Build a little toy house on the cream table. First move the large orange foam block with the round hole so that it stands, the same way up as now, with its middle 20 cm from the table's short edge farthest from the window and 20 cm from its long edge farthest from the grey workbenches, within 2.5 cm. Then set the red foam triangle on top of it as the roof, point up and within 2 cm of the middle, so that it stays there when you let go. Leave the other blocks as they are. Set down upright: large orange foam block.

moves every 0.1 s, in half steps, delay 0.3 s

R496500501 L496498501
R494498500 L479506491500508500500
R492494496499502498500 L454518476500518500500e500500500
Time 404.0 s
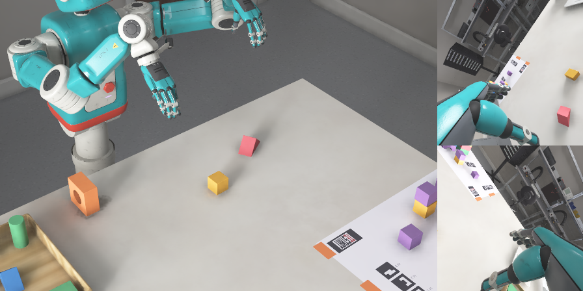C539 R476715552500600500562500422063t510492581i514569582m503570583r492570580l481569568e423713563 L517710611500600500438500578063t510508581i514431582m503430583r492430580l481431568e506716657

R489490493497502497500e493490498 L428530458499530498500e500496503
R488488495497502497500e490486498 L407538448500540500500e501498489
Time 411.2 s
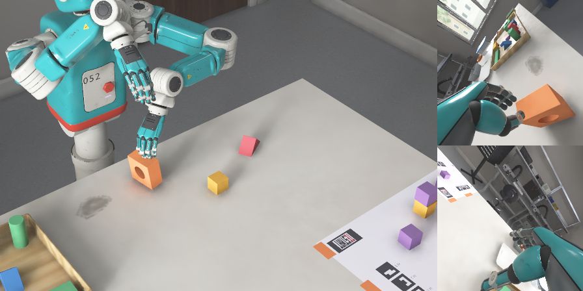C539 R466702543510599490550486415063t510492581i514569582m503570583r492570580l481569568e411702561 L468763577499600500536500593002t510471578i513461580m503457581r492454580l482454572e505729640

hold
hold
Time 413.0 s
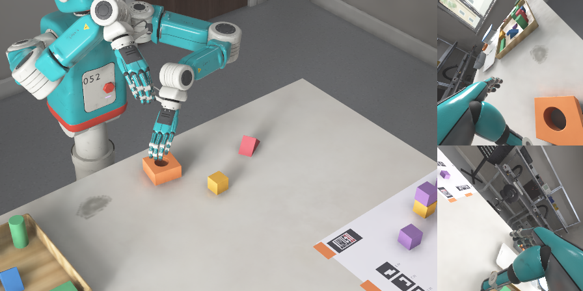C539 R466702543510599490550487415063t510492581i514569582m503570583r492570580l481569568e411702561 L471762579498600500529500596063t509523572i514415572m503416574r491415571l481421559e505729641

L508510516502460537500t500498501m500503502
L507512518501460538500t500497502i500502501e504512539
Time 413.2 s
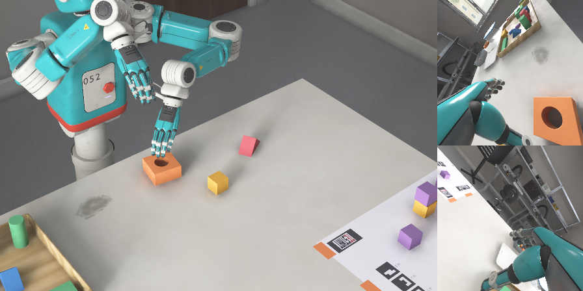C539 R466701543510599490550486415063t510492581i514569582m503570583r492570580l481569568e411702561 L471761580491600502521500598063t510521573i514418574m503418576r491418573l482425563e506730644

L506512516498460538500i500502501
L506512516495460538500t500493503i500504501m500503501
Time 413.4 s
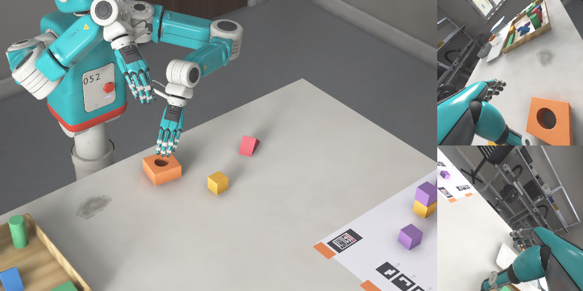C539 R466702543510599490550486415063t510492581i514569582m503570583r492570580l481569568e411702561 L472762582477597502507500600063t510520575i514421577m503421577r491421576l482425563e506732648

L506512516492460538500t500498501i499500500m500501500
L506514516490460535500i500499499m500499500l500498499
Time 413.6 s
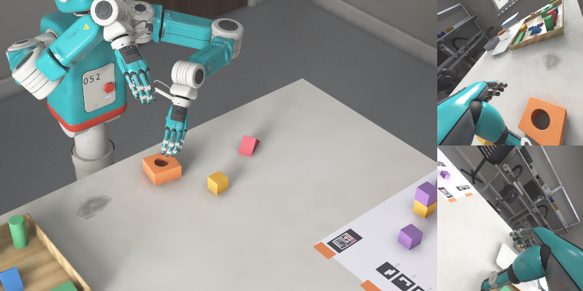C539 R466702543510599490550487415063t510492581i514569582m503570583r492570580l481569568e411702561 L473763583463593497492500600063t510518576i514423578m503422578r491422576l482425563e506733652

L504514515489464533500t500502500m500499500
L502516512489470527500m500499500
